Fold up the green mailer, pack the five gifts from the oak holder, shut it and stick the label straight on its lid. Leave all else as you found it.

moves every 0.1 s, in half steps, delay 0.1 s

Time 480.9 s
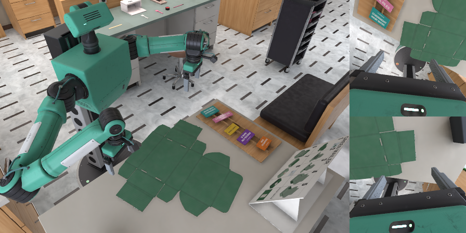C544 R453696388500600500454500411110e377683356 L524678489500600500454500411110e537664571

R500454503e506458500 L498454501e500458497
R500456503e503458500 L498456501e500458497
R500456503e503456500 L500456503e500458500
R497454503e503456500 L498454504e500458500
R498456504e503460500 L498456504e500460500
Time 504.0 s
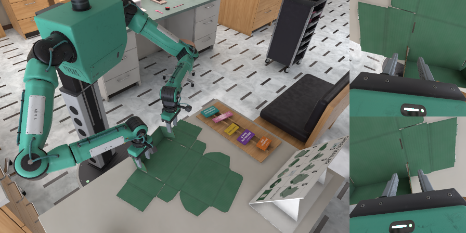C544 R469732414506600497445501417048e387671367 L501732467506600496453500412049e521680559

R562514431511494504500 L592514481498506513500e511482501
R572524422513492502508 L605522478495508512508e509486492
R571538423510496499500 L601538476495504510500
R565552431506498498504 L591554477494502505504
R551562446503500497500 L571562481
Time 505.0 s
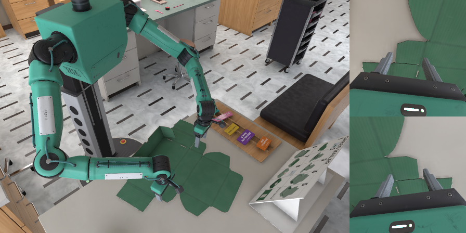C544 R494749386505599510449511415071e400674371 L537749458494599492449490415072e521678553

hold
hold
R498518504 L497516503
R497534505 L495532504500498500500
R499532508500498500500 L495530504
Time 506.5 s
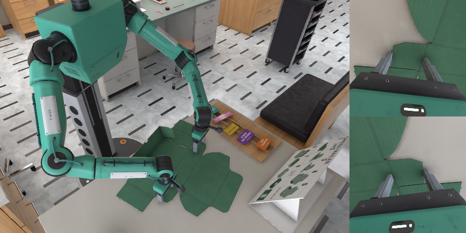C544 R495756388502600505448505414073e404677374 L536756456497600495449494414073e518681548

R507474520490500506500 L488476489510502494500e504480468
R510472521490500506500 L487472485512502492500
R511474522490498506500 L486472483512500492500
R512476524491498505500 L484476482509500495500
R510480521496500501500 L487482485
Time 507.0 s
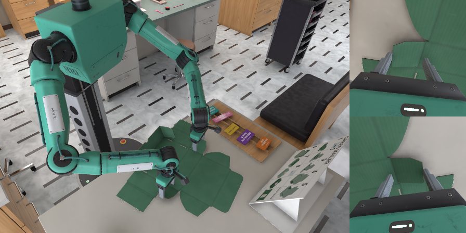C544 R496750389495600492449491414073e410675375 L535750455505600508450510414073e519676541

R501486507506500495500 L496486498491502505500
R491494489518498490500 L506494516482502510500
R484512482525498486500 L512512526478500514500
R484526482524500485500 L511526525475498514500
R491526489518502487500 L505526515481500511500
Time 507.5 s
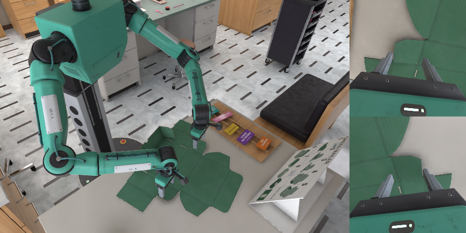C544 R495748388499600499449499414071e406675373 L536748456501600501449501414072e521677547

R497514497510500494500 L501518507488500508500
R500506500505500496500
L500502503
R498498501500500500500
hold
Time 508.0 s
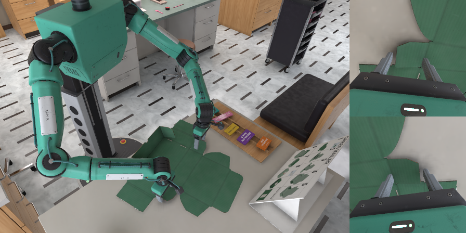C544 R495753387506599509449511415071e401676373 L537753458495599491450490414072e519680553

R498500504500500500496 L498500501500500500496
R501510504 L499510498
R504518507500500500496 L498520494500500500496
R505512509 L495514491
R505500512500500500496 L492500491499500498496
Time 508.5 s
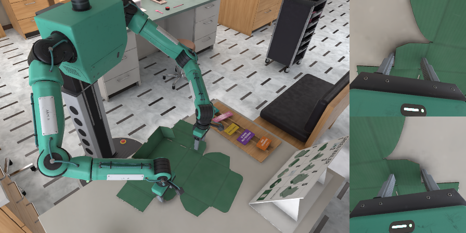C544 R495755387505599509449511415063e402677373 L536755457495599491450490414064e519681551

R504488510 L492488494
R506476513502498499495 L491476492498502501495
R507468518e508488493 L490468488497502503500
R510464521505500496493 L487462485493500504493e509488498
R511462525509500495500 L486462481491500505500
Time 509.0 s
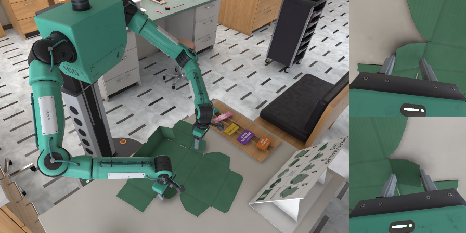C544 R495751388505600508449510414057e402676373 L536751456495600492449491414057e519680550

R512464529512500492495 L482466476488500508495
R515468529518500490500 L481468474481500511500
R518470532524500485496 L479470473475500514496
R519476537525500483500 L478476469473500515500
R520482541525500486500 L476482466475500514500
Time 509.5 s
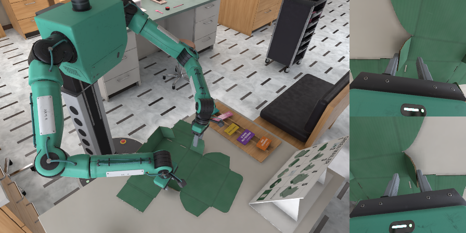C544 R499743394513597521450525417042e400675371 L532743450488597479451475416043e520679553

R523490541521500487500 L477490464478500511500
R521500540518500490500 L477500464482500510500
R521508540513500491500 L477510464487500509500
R521516540510500494500 L477518464490500506500
R520524535 L480524467
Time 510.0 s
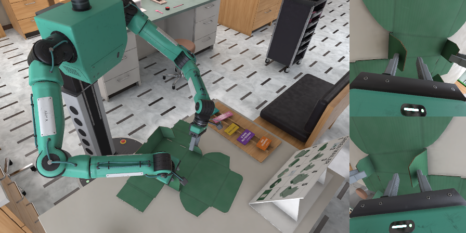C544 R505741404523590538454545423042e400679374 L526741440478590462454456423042e516684551

R516530528 L483530475
R510532521 L488530484e489506475
R504528510 L492526494e494504484
R500516506 L497516500
hold
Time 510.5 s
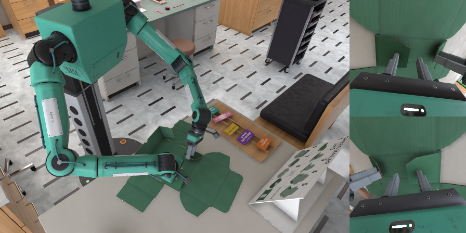C544 R509749411524588540455547424042e404684379 L522749433476588460455453424042e513687545

R497500503 L500500503
hold
R500500503 L498500501
hold
hold
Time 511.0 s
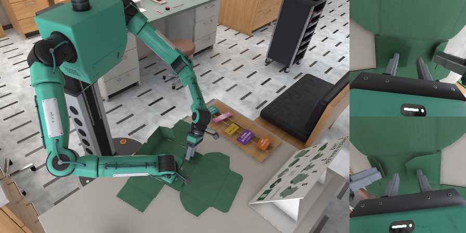C544 R509750411524588540455547424042e404684379 L522750433477588460455453424042e512687545

hold
hold
R498496501 L497496503
R496482498 L501482507
R492466491 L506468513
R484460479494500502500 L514460525505500496500
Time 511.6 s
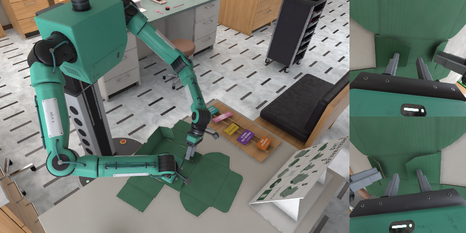C544 R509749410524588540455547424042e404684379 L522749434477588460455453424042e513687546

R478462469490500506500e496468477 L519460537510500494500
R477472461482500510500 L524472543518500490500
R477486461475500514500 L524486543525500486500
R478498466470500518500 L520498538530500482500
R481506472470498521504 L512504535530500482507
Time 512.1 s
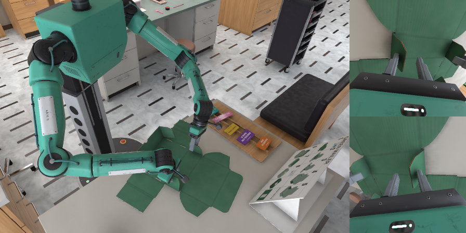C544 R504741402517594528452533419042e402677373 L528741442484594471452467419042e518681550

R492510478480498525500 L496506535521500479500
R501512483490498535500 L477506538512498477509
R511516485502496546500 L459508541503498473500e503504531
R517516486509496550500 L446510541498498470506
R514512488511498546500 L442514540497498469500
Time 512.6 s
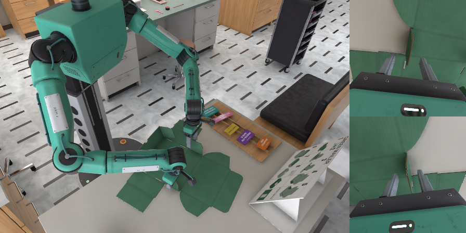C544 R502745395488598516449507415046e417674377 L525743452505599487449491414058e520679552

R511508491511498538500 L436520537495498470504
R506504495508498525500 L440518531492500472500
R503502500505498512500 L447518527490500477500
R498502501502500506500 L460514521491500481500e489518515
R500500503501500504500 L475510514494500487500
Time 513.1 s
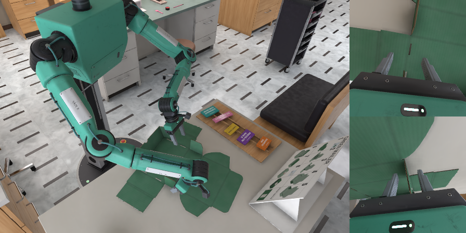C544 R505748392460588524449500414046e438672390 L509748461531593481449499414068e516686561

L488506508496500493500
R501500502500500500500
hold
R497498503
hold
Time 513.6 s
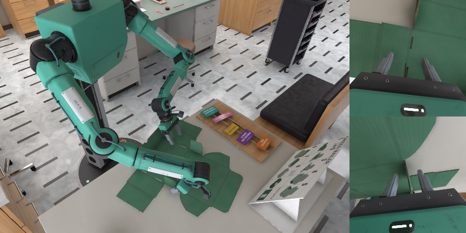C544 R506748392458587525449500414046e440672391 L506750463537590478449500414068e515687562

hold
R500496503500500500460 L499498498500500500479
R501496504500500500460 L499502498
R500496503500498500460 L502510499
R498498501 L504520499
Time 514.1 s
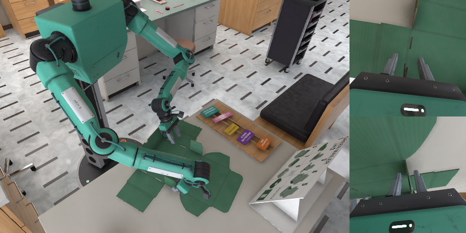C544 R506748393458587525449500414018e440672391 L506750462537590478449500414047e515687562

L509522498
L510522496
L509524498
R497498503499500498500 L503526500
R495492504492500488500 L498524504
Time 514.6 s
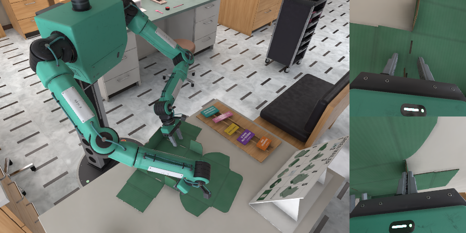C544 R506748393458587524450500414002e441672392 L509754460536591479449500414047e515688560

R491484502485502473500
R484480503477502461500e407500432 L494516505
R478476506472502453500e396496432
R472476511466502445500e385496438
R468478515463502436500 L495516507499498496500
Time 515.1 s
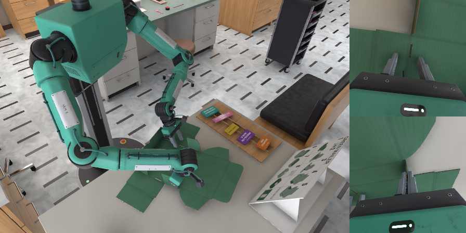C544 R503744395481598510450500413002e422672379 L509755460535591479449500414047e514688560

R462480517462502432500 L495516507499498496497
R459486520461500433500e392500469
R460492521462500435500e406508486
R463498521463500436500e410528503
R463506521466500439500e419540517
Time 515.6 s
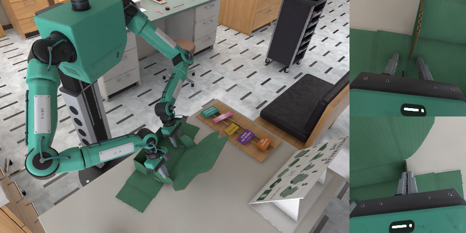C544 R494739399540588475449499414002e392673369 L509755461535591479449500414044e514688560

R463512521469498442500e430544526
R469516519479498460500
R475516517491498484500 L495514504499500496492
R482514513500500500500
L497512503497498497461
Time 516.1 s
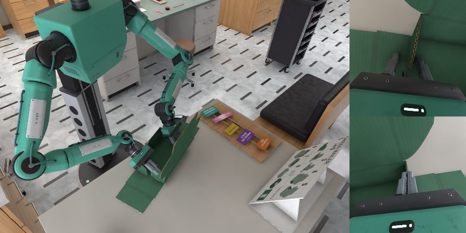C544 R486740404574552457449500414002e376682374 L509755461535591479449500414039e514688560

hold
hold
hold
L498512504500498497500
R497510503 L500514503
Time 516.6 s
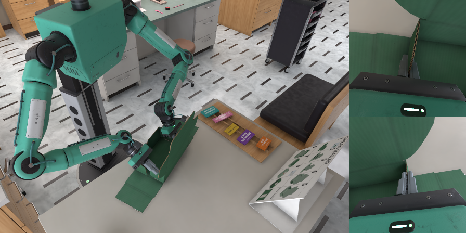C544 R485740404573552457449500414002e375683374 L509755460536591478449499414002e514689561

R498510501502500506524 L500516503
R498508501 L500520503
R500504500504500505524 L500522503
R487482506508500512500
R465462517514500522497
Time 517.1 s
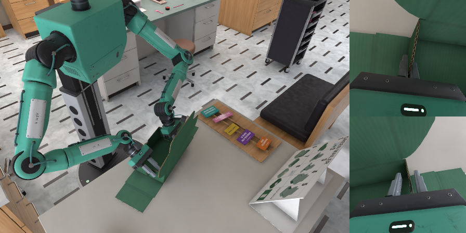C544 R485741405572555458449500414030e376683374 L509755460536591478449499414002e514689560

R452450512525498529500
R448448500536498532490
R445456482544496533500
R444466466552492532489
R449482454555490529500 L500522503499498498500
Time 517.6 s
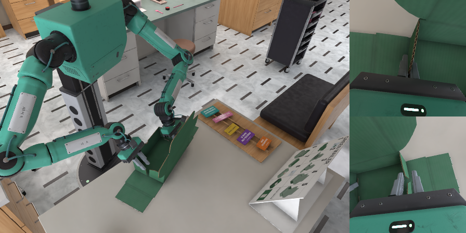C544 R471729404554582481450512414010e369666365 L509755460536591478449499414002e514689560

R459496446550488528500 L500522503497498500500
R463504442548486528500 L500522503494498502500
R462510438547486523492 L500522503490498504500
R456516427548486519500e479492503 L500522503488498505500e496506520
R455522423549486513500e482514507 L500522503487498506500e497506521
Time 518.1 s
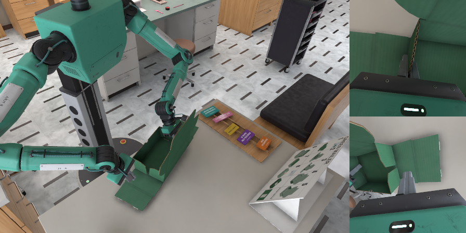C544 R460729389531591526454539420000e358646360 L509755460533591474449494414002e514689563

R461534431541490499500 L500522503487498506500
R470544438534496487500 L498522501488498505500
R479554452528500484500
R488560468525500483500 L498522501
R498562491521500487500
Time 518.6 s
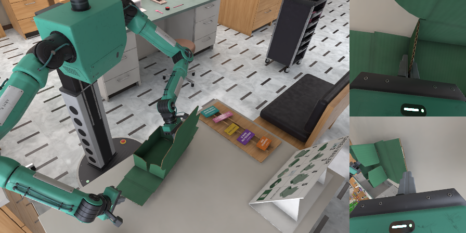C544 R451741372534575557462567436000e355652363 L509755461530590468449486415002e514689567

R507556515516500491500
R516530528512500492500
R520508535510500494500
R524498543509500495500
R528496547509500495500
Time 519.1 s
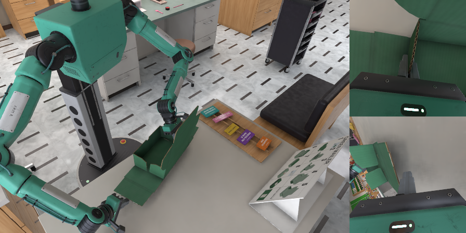C544 R454750377539563567468578446000e360664366 L509755461530590468449486415002e514689567

R530494550510500494500 L498522501500498500500
R537492561513500491500 L498522501503498497500
R541494568513500491500e518524508 L497522500505498496500
R539488567513500491514 L498522501506498495500
R532484555513500494508 L498522501512498492500
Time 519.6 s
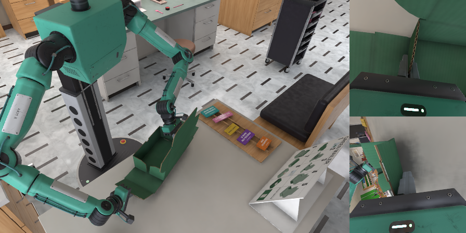C544 R463748390543552574474585455000e362670368 L509755460532590472449491414002e514688565

R529484555513500494519 L500524503513498491500
R530482556512500492500 L500522503506498495500
R530478553513500491529
R527468543519500489500
R520462535525500486520
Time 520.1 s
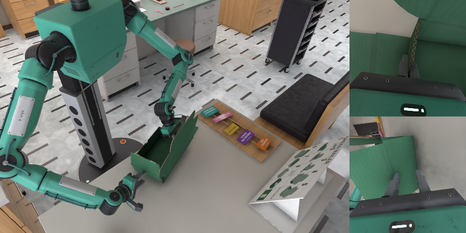C544 R470743404546539580480592466038e365675370 L509755460535591477449499414002e514689561

R515462529525500486500
R514464525519500489518
R512468524
R511474519497500503509
R510480515488500508500
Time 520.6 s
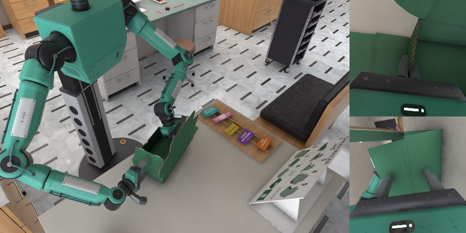C544 R474734411549522584489598481085e365680373 L509755460536591478449499414002e514689560

R510486515484502509500
R507496515478506511500
R507504515472508511496
R507510515465510514500
R509512516461514516500
